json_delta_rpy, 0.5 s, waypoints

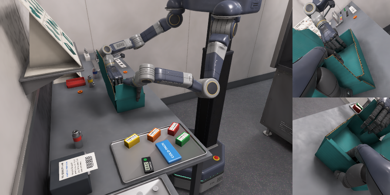R 527 -122 24, 0 4 -100, -11 99 4, 3, tips 19 40 123, 24 59 126, 4 57 126, -12 55 121, -27 53 109. L 515 80 77, 4 -25 -97, -7 97 -25, 63, tips 14 -5 124, 21 -83 126, 4 -83 125, -13 -83 122, -28 -85 109. Base. Camera 840 926 570, -37 -79 -50, -89 45 -4

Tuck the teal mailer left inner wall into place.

{"right": {"position": {"x": -0.1, "y": 0.3, "z": -0.6}, "rotation": {"roll": -0.1, "pitch": 0.2, "yaw": 0.2}, "grip": 0.00, "thumb": {"thumb_x": -2.7, "thumb_y": 29.9, "thumb_z": -16.1}, "index": {"index_x": -3.7, "index_y": -21.4, "index_z": -9.5}, "middle": {"middle_x": 0.2, "middle_y": -3.5, "middle_z": -1.8}, "ring": {"ring_x": 0.0, "ring_y": -1.1, "ring_z": -0.1}, "little": {"little_x": 0.1, "little_y": 0.4, "little_z": -0.1}}, "left": {"position": {"x": -0.4, "y": 2.0, "z": -1.6}, "rotation": {"roll": -0.9, "pitch": 1.5, "yaw": 0.0}, "grip": 0.54, "thumb": {"thumb_x": 2.2, "thumb_y": -13.6, "thumb_z": -1.1}, "index": {"index_x": 0.0, "index_y": -3.0, "index_z": 0.0}, "middle": {"middle_x": 0.0, "middle_y": -3.0, "middle_z": 0.0}, "ring": {"ring_x": 0.0, "ring_y": -3.0, "ring_z": 0.0}, "little": {"little_x": 1.0, "little_y": -2.0, "little_z": 0.0}}, "base": {"forward": 0.1, "left": 0.0, "turn_left": 0.0}}
